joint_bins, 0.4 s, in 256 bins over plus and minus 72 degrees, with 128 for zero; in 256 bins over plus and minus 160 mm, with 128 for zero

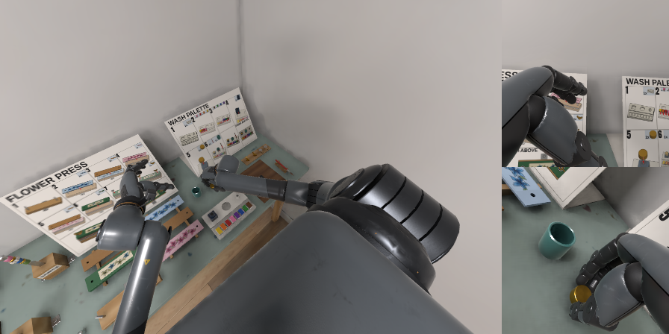R joints 13 32 -37 88 24 -43 14, 568 -175 818, 1 0 -100, 91 41 1, 22, tips 17 26 124, 25 64 125, 6 65 124, -13 40 66. L joints 2 16 -39 117 -19 -44 82, 548 -7 1073, 42 -64 -65, -91 -29 -30, 96, tips 17 13 122, 29 -106 123, 6 -107 125, -18 -107 121. Torso joints 787. Base. Camera 108 -47 1534, 48 -38 -79, -62 -78 0

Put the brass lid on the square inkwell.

127 130 129 133 128 125 129 12 129 134 126 127 124 127 128 124 127 128 128 124 128 128 128 128 128 128 128 255 128 128 128 128 128 128 128 128 128 128 128 128 128 128 128 128
